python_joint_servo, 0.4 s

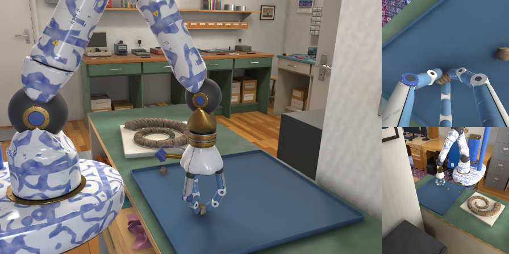R joints 7 21 -17 132 15 29 -64, 380 -106 27, 0 0 -100, 88 47 0, 15, tips 0 -15 147, 12 7 146, -14 9 147. Torso joints 530. Base. Camera 78 -716 441, 39 86 -32, 91 -41 2
arm.servo_j([0.116, 0.359, -0.302, 2.307, 0.260, 0.499, -1.116])
arm.gripper.move(0.015)
arm.move_thumb(0.000, -0.015, 0.147)
arm.move_index(0.012, 0.007, 0.146)
arm.move_middle(-0.014, 0.009, 0.147)
torso.move(0.530)
base.move(0.000, 0.000, 0.000)

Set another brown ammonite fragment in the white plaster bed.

arm.servo_j([0.054, 0.242, -0.327, 2.287, 0.171, 0.627, -1.130])
arm.gripper.move(0.000)
arm.move_thumb(0.000, -0.011, 0.145)
arm.move_index(0.009, 0.006, 0.145)
arm.move_middle(-0.009, 0.004, 0.144)
